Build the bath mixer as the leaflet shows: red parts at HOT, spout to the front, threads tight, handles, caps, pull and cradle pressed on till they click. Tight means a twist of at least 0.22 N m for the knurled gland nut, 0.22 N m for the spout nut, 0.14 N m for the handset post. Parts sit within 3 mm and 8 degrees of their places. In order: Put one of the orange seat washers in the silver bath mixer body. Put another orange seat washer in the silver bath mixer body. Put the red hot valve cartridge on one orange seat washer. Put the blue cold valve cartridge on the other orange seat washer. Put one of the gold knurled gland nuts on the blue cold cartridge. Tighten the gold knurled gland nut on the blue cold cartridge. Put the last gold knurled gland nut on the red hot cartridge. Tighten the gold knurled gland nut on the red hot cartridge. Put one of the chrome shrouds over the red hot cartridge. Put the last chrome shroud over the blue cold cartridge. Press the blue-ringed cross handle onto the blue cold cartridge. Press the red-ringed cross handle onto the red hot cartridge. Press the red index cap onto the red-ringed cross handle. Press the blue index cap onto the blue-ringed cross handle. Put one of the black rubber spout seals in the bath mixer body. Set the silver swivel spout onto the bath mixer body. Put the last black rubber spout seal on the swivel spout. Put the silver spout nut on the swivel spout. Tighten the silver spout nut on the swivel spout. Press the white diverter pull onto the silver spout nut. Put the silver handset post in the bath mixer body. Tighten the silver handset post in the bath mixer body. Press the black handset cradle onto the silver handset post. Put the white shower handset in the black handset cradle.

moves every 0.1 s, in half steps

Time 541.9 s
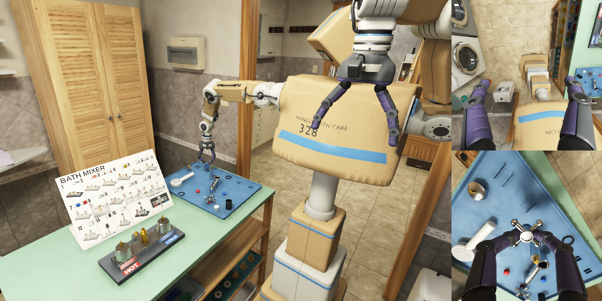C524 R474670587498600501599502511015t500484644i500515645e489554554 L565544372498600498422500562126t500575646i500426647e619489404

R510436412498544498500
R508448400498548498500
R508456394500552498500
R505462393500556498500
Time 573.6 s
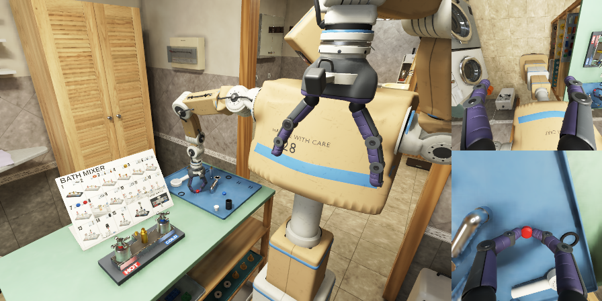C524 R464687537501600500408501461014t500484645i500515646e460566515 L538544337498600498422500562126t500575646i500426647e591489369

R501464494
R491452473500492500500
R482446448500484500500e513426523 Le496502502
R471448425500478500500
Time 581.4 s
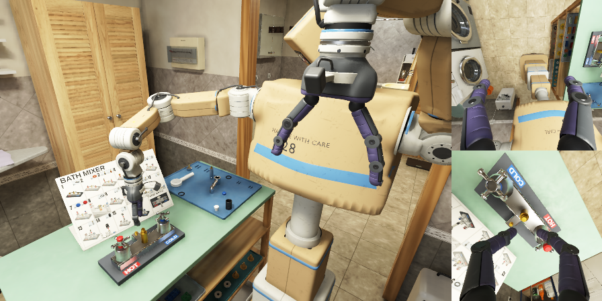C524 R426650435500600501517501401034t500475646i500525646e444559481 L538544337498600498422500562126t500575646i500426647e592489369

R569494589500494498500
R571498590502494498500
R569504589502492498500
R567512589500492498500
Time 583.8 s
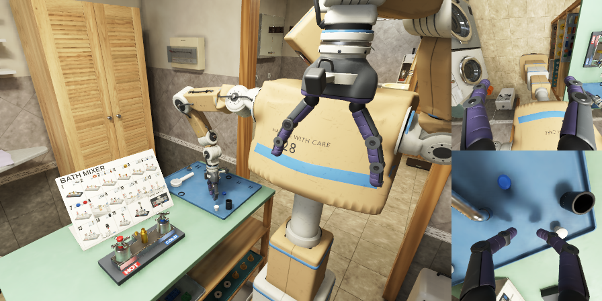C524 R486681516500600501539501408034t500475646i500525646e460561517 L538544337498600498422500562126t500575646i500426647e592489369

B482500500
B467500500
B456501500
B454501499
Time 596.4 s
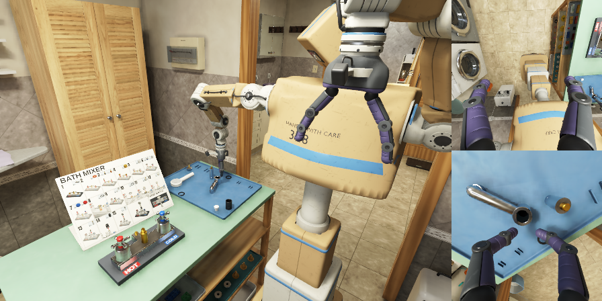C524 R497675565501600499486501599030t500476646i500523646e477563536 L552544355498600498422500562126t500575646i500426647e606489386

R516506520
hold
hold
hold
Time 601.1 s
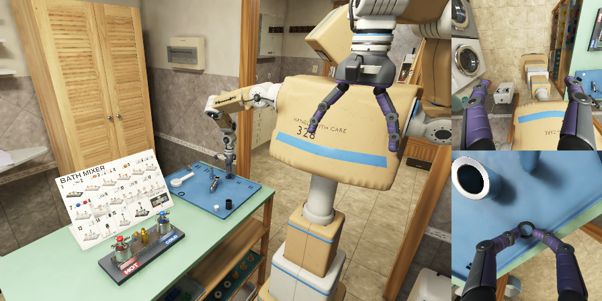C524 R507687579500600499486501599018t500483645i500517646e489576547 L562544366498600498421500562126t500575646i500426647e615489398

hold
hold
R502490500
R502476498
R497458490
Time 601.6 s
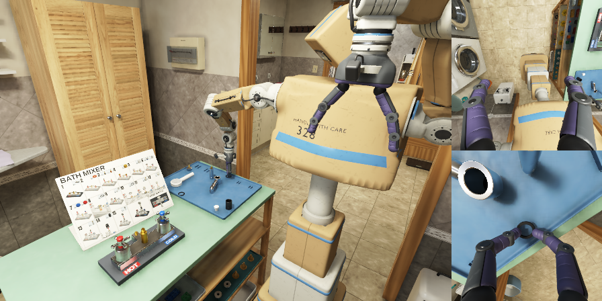C524 R507684578500600499486501599018t500483645i500517646e489574547 L562544366498600498421500562126t500575646i500426647e615489398

R491448477
R484450464500498500500
R476460452
R472464445500498498500
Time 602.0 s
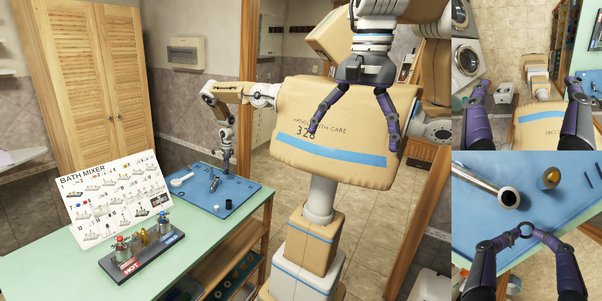C524 R502675570499600500485500599018t500483645i500517646e485558548 L562544366498600498421500562126t500575646i500426647e615489398

R471468443498496498500
R471472441
R471476443500498500500
R471478443500498500500
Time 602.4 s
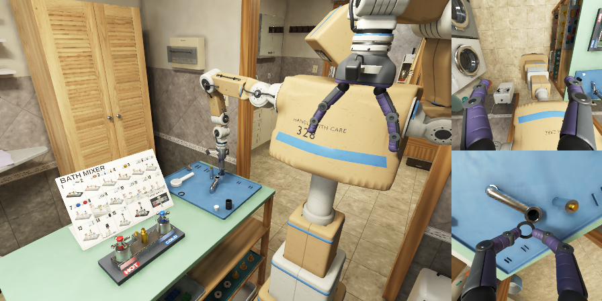C524 R495670557499600500482500598017t500483645i500517646e486545549 L562544366498600498421500562126t500575646i500426647e615489398

R469480441500496500500
R471482441
R469480439500498500500
R471480441500496500500
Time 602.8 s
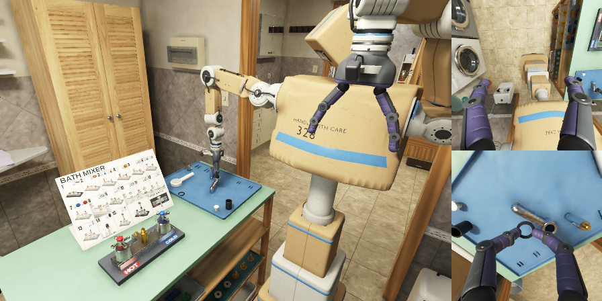C524 R488666544499600500480500598017t500483645i500517646e487540549 L562544366498600498421500562126t500575646i500426647e615489398

R469482441
R469484439500498500500
R471484441500498500500
R473484441500496500500
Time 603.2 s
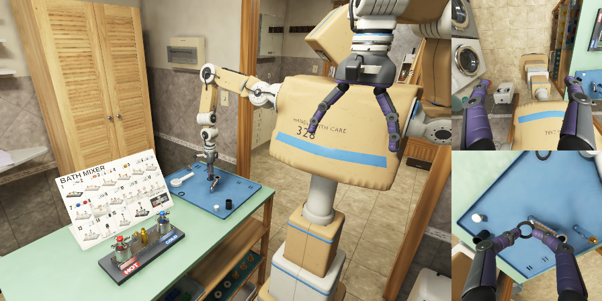C524 R482663532499600500478500598018t500483645i500517646e487539548 L562544366498600498421500562126t500575646i500426647e615489398

R471482441
R473482439500498500500
R475484438500496500500
R473484439
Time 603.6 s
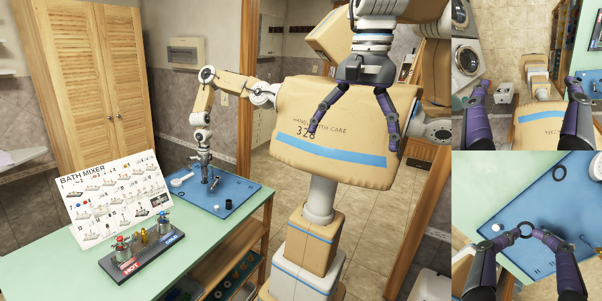C524 R475660519499600500475500597017t500483645i500517646e485542547 L562544366498600498421500562126t500575646i500426647e615489398

R473486439500498500500
R471484439500498500500
R469484439500496500500
R469482441
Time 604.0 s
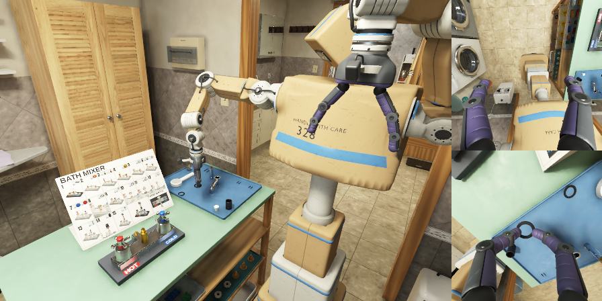C524 R468657505500600499473501596017t500483645i500517646e482549544 L562544366498600498421500562126t500575646i500426647e615489398

R471482441500498500500
R471484441500496500500
R471486439
R471486439500496500500
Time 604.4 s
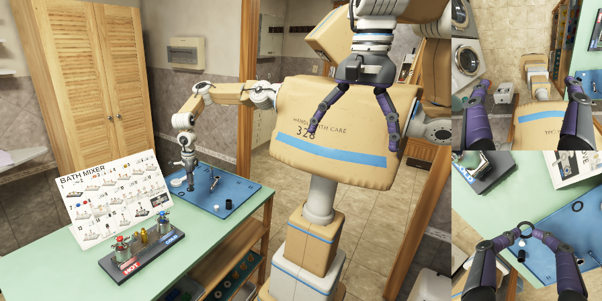C524 R461654493500600499472501596017t500483645i500517646e478558538 L562544366498600498421500562126t500575646i500426647e615489398

R469486439
R469488439500498502500e477536442
R471488439502498502500e477526436
R471488439500496502500e476516432
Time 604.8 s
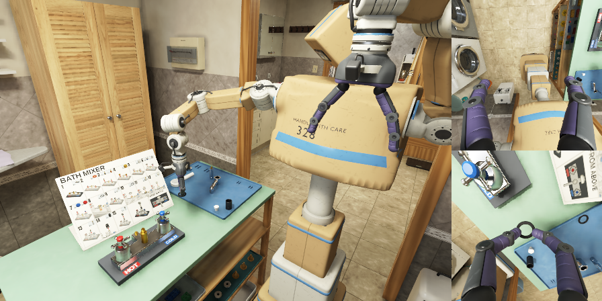C524 R454652479500600499470501595018t500483645i500517646e473565526 L562544366498600498421500562126t500575646i500426647e616489398

R471490437500496502500e478506432
R471490437500496502500e480502428
R471488439e484496431
R473488441500496500500e486490427
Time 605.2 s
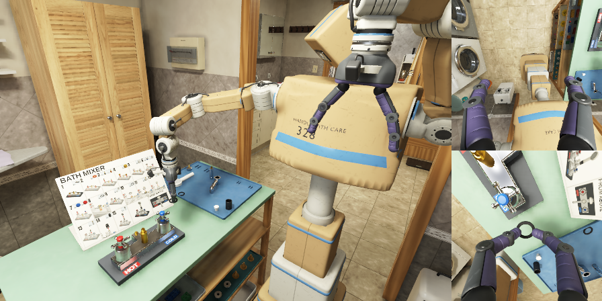C524 R447651466500600499467501594018t500482645i500517646e469566512 L562544366498600498421500562126t500575646i500426647e616489398

R473488441e489486425
R471492441500498502500e493486420
R471494439500496502500e498484416
R473500443e504486415
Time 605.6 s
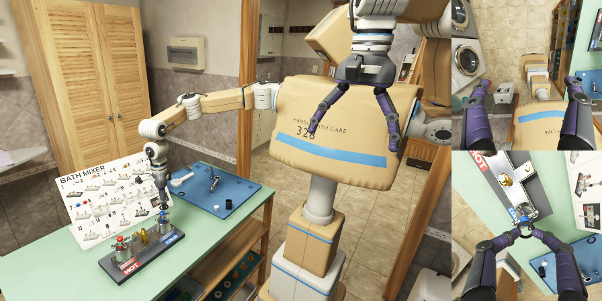C524 R440650453501600499465501594018t500482645i500517646e467562496 L562544366498600498421500562126t500575646i500426647e616489398

R474504449e511490416
R482506462498498502500e510498432
R487504475e510500450
R497500490
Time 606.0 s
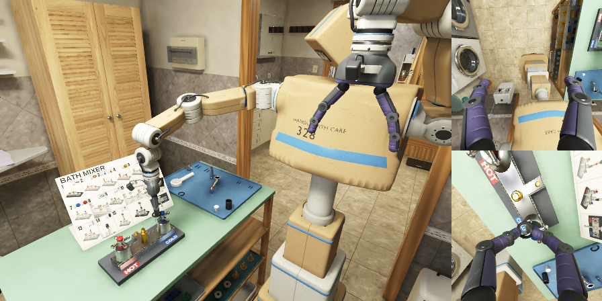C524 R436652446501600499464501593018t500482645i500517646e469561482 L562544366498600498421500562126t500575646i500426647e616489398

R502498498500500502500
hold
R506496501500500502500
hold
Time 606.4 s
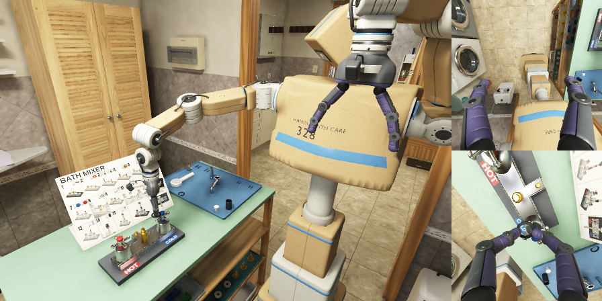C524 R436652445500600499464501593018t500482645i500517646e469561481 L562544366498600498421500562126t500575646i500426647e616489398

R504496502
hold
hold
B506499500
B515498500
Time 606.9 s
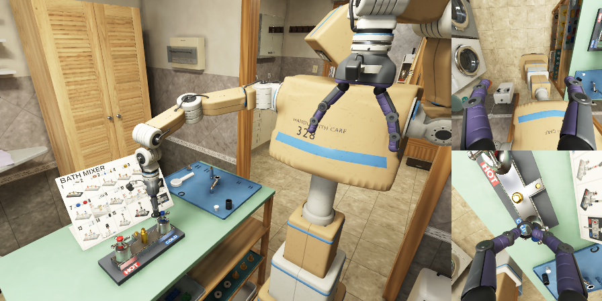C524 R435652445500600499464501593018t500482645i500517646e469561481 L562544366498600498421500562126t500575646i500426647e615489397

B523497499
B527497499
B528497499
B522498500
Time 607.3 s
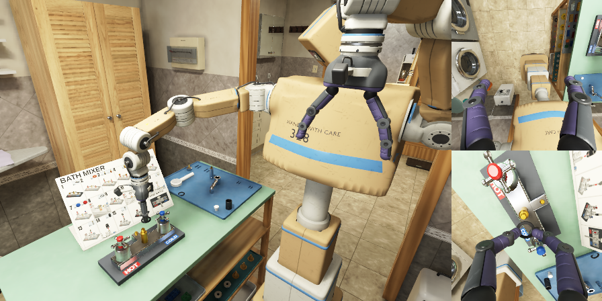C524 R427652437500600499464501593018t500482645i500517646e461561473 L552545357499600498422500562126t500575646i500426647e607489390

B512499500
hold
hold
hold
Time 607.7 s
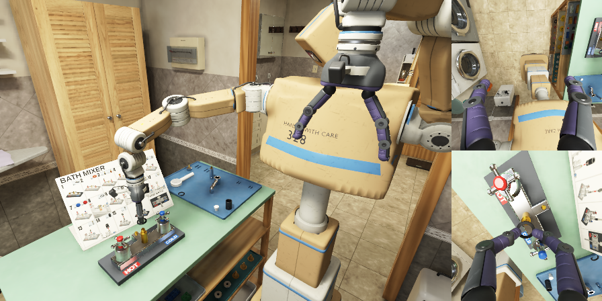C524 R426651436500600499464501593018t500482645i500517646e459561473 L552544356498600498422500562126t500575646i500426647e606488388

hold
hold
hold
hold
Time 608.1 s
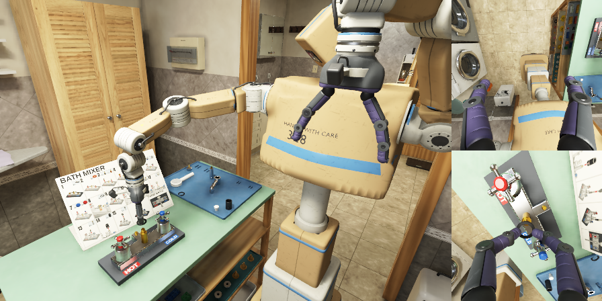C524 R425652435500600499464501593018t500482645i500517646e459561471 L551544355499600498422500562126t500575646i500426647e605489388

R506496503
R506504501
R506514499 L504500500
R504520500
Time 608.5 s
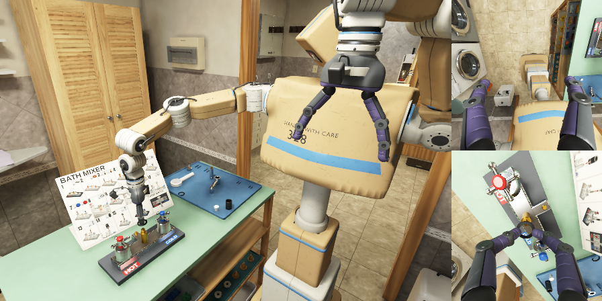C524 R426654435500600499464501593018t500482645i500517646e460562471 L551544355498600498422500562126t500575646i500426647e605489388

R504520500
R506516501
R506510501
hold
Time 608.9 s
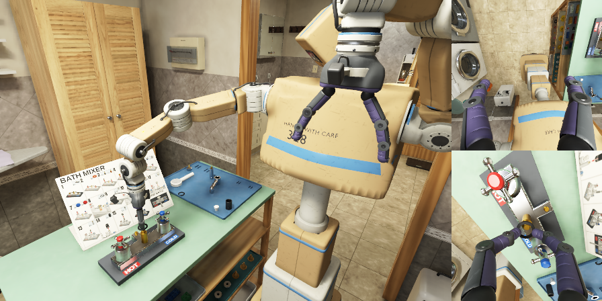C524 R426658435500600499464501593018t500482645i500517646e460565469 L551544355498600498422500562126t500575646i500426647e605489388

hold
hold
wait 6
R504504504
R505514507
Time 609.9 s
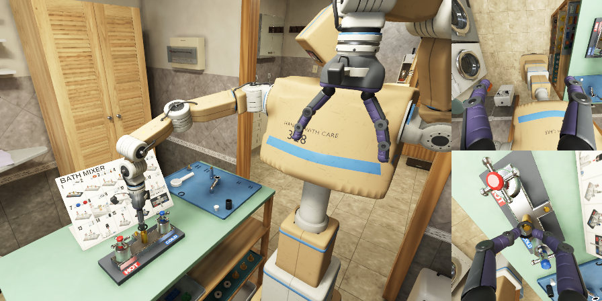C524 R425659435500600499464501593018t500482645i500517646e461565469 L551544355498600498422500562126t500575646i500426647e605489388

R505516505
R504512502
R504506502
hold
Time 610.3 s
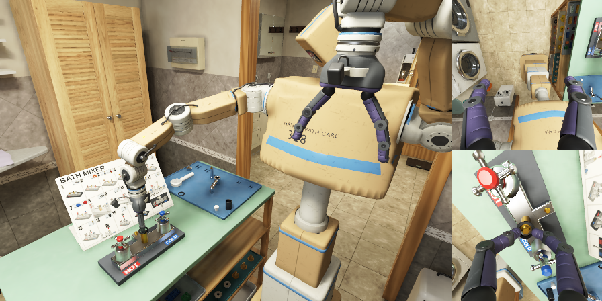C524 R425662436500600499464501593018t500482645i500517646e461567468 L551544355498600498422500562126t500575646i500426647e605489387

hold
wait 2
R506496501
R506498499
R506502499
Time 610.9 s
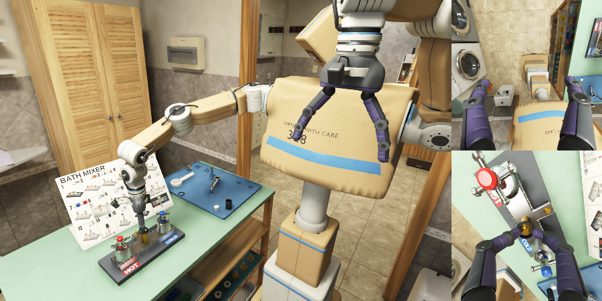C524 R425663435500600499464501593018t500482645i500517646e461567468 L551544355498600498422500562126t500575646i500426647e605489388

R506504501
R506506501
R504508502
R506506501
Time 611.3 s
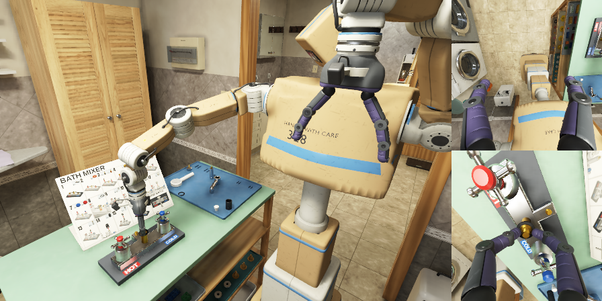C524 R425665435500600499464501593018t500482645i500517646e462569466 L551544355498600498422500562126t500575646i500426647e605489388

R506502501
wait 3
Rt500505498i500492497
Rt500501500i500498499
Rt500497500i500503500
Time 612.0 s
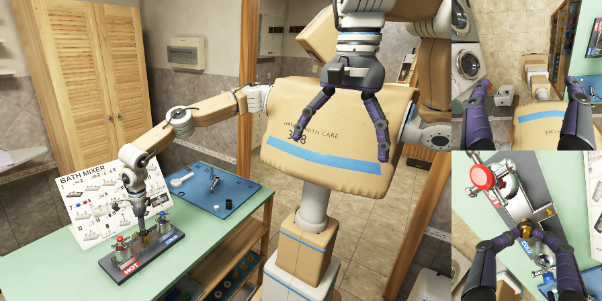C524 R425666435500600499464501593018t500482645i500517646e463570466 L551544355498600498422500562126t500575646i500426647e605489387

Rt500495501i500505501
Ri500505501
hold
Ri500501500
R504494504
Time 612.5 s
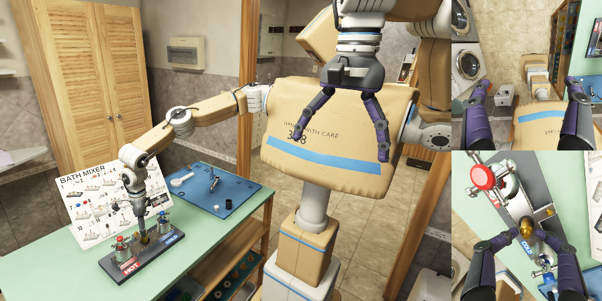C524 R425666435500600499464501593027t500478646i500522647e463570466 L551544355498600498422500562126t500575646i500426647e605489388

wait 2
Ri500501500
Rt500497500i500503500
hold
R506494503
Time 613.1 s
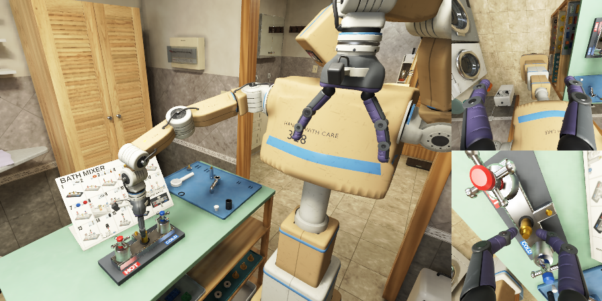C524 R425666435500600499464501593032t500475646i500524647e463570466 L551544355498600498422500562126t500575646i500426647e605489388

hold
R506494501
hold
R506484503
R507468505
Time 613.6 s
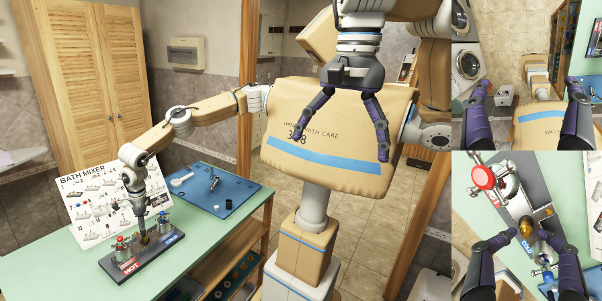C524 R425664435500600499464501593033t500475646i500524647e462569467 L551544355498600498422500562126t500575646i500426647e605489387

R514456520500508500500
R527448539500520500500
R538450562500534498500t500499500i500501500
R546456579500546498500
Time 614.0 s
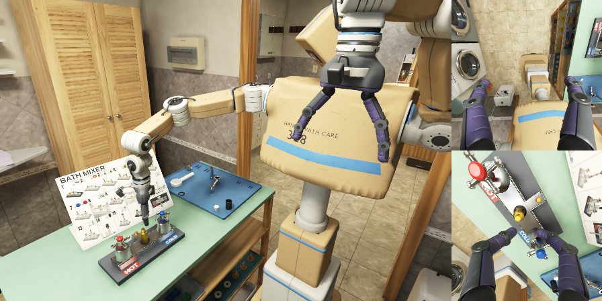C524 R429655443499600499477501597034t500475646i500525647e458563483 L551544355498600498422500562126t500575646i500426647e605489388

R553462588500552498500
R555468590500550498500
R555482590500548498500
R555498590502550498500
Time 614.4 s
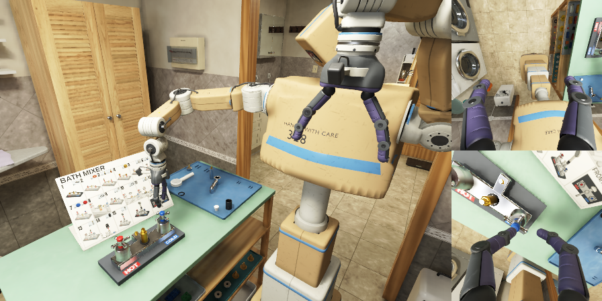C524 R440649462498600499514502599035t500474646i500525647e459559507 L551544355498600498422500562126t500575646i500426647e605489387

R555508588502550498500
R555512594500552498500
R556512596500552498500
R556514600500554498500
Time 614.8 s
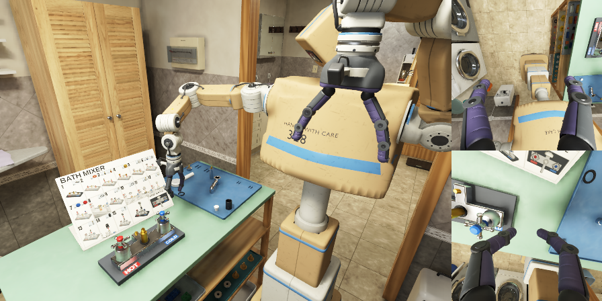C524 R451652481498600499549501587035t500474646i500525647e466556526 L551544355498600498422500562126t500575646i500426647e605489387

R554516598500552498500
R551518595500552498500
R551518591500550500500e547472557
R553518594500550500500e553474554
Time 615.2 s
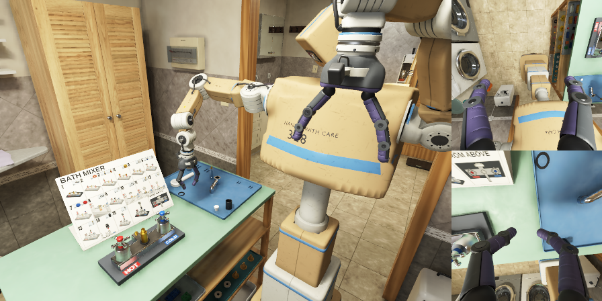C524 R461656502498600500579501562035t500474646i500525647e476550539 L551544355498600498422500562126t500575646i500426647e605489387

R555520590498550500500
R555524594500552500500
R553524590500552500500
R553524590500552500500
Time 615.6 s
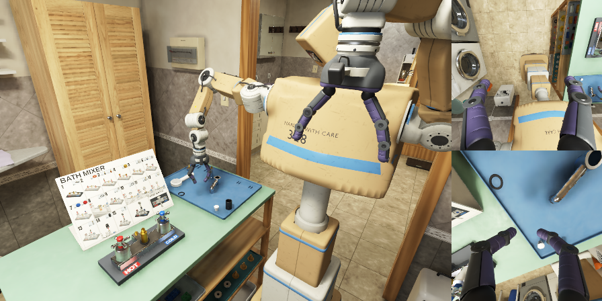C524 R472662521499600501596501528035t500474646i500525647e486545547 L551544355498600498422500562126t500575646i500426647e605489387

R553524592500552500500e539490526
R553522592498550500500e541500525
R552520584498550500500e537504522
R550520581500550500500e530506519
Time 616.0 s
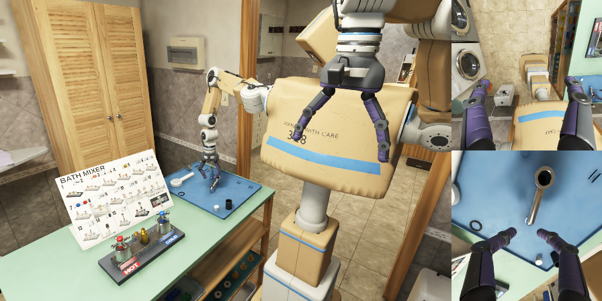C524 R483668541499600501599501489035t500474646i500525647e494543553 L551544355498600498421500562126t500575646i500426647e604490387

R534520563502536502500e562528533
R519528538502518502500e602562546
R514532514e601580534
R510524503500500498500e558556515
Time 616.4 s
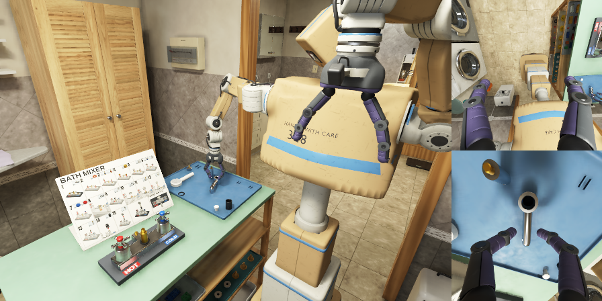C524 R487674550498600501596502473035t500474646i500525647e512554560 L551544356498600498422500562126t500575646i500426647e604489387

R506514499e523532503
hold
R500498498500500500500
hold
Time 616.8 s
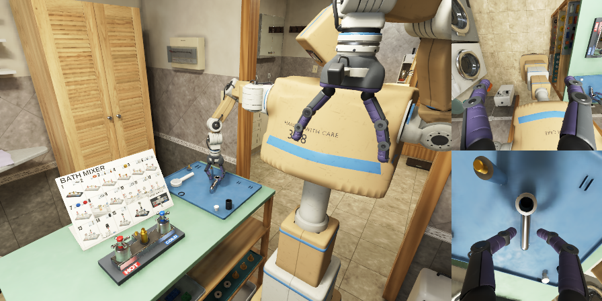C524 R488676549499600501596501473035t500474646i500525647e515558561 L551544355498600498422500562126t500575646i500426647e604489387

R502496500
hold
hold
R500498498
hold
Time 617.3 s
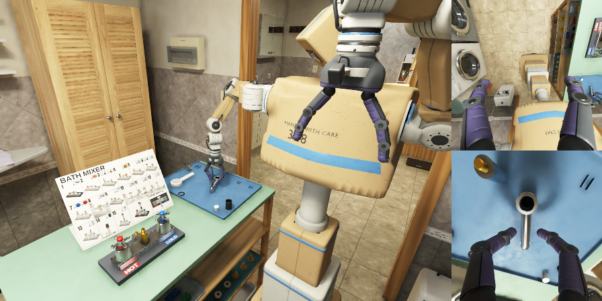C524 R488676549499600501596501473035t500474646i500525647e514558561 L551544355498600498422500562126t500575646i500426647e604489387

hold
hold
R500510502e514524500
R498522500t500502500i500499500e526548499
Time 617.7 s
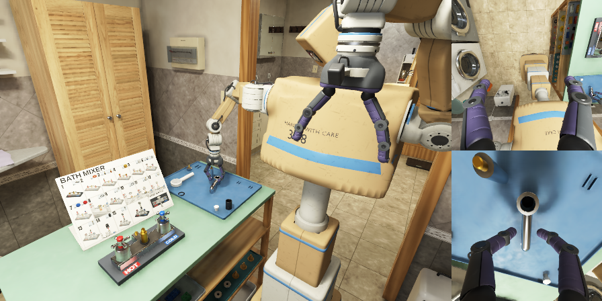C524 R487678549499600501596501473035t500474646i500525647e515560561 L551544355498600498421500562126t500575646i500426647e604489387

R500526500t500508498i500488497e528550497
R502524500t500504500i500496500e523548493
R502514500t500511497i500484495e513532494
R502504500t500499501i500502501
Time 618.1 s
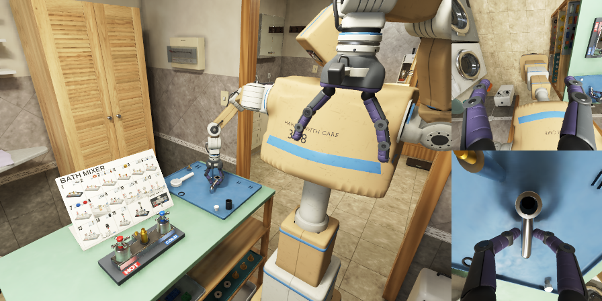C524 R487683549499600501596501473017t500482645i500516645e521569560 L551544355498600498422500562126t500575646i500426647e604489387

Ri500504501
Rt500502500i500497500
Rt500515494i500479491
R502498498t500525488i500465481
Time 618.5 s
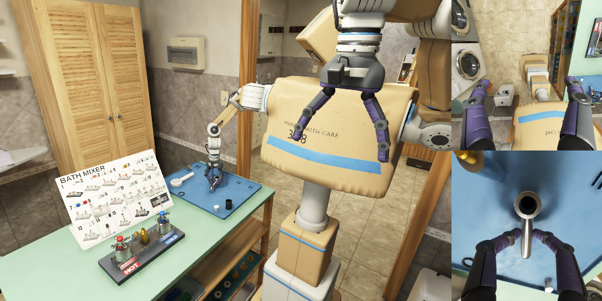C524 R487683549499600501596501473015t500484645i500516645e521570560 L551544355498600498422500562126t500575646i500426647e604489387

Rt500525487i500463478
R502496498
hold
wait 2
R502480498
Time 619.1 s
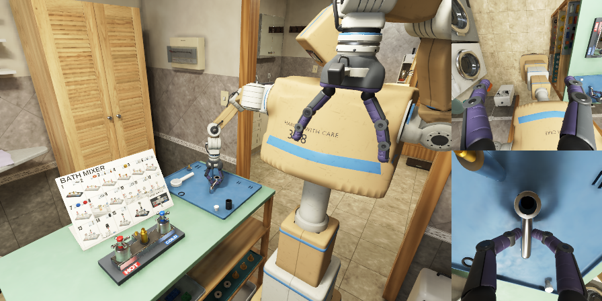C524 R487682549499600501596501473014t500484644i500515645e521570560 L551544355498600498422500562126t500575646i500426647e604489387

R499462494500498500500
R491450477500492500500
R482444452500484500500
R471448427500478500500
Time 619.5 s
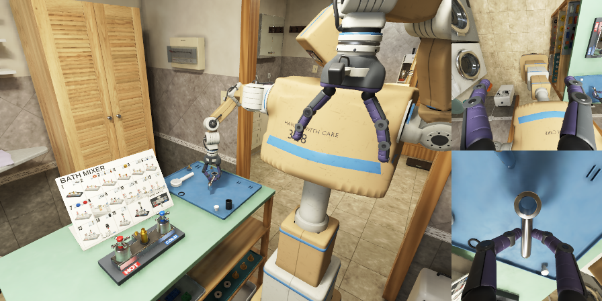C524 R484672542499600501598501481014t500484644i500515645e518563561 L551544355498600498422500562126t500575646i500426647e604489387

R465458411500474500500e440492489
R461462404500470500500e427502480
R461462406500470500500e421500475
R461460406498470500500e413494466
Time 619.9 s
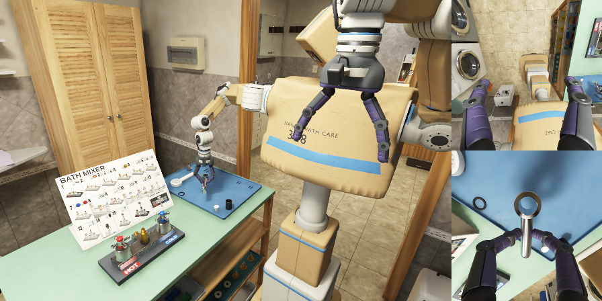C524 R475665522498600501600501502014t500484644i500514645e504562557 L551544355498600498421500562126t500575646i500426647e604489387

R463460408498472498500e410494456
R463460404500470498500e401484447
R461462404500470500500e395470432
R465468405500470500500e405470425
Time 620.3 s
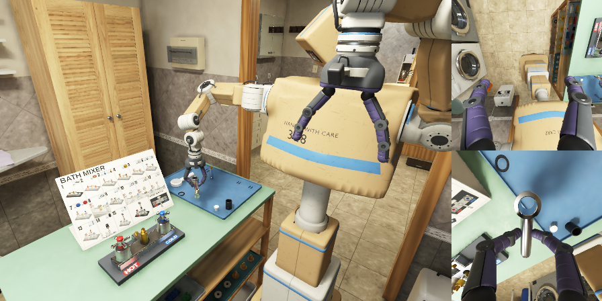C524 R467657502499600501597501524013t500484644i500514645e483558546 L551544355498600498422500562126t500575646i500426647e605489387

R465470405498470500500
R463466404498470500500
R463464404500472500500
R464466401500472500500
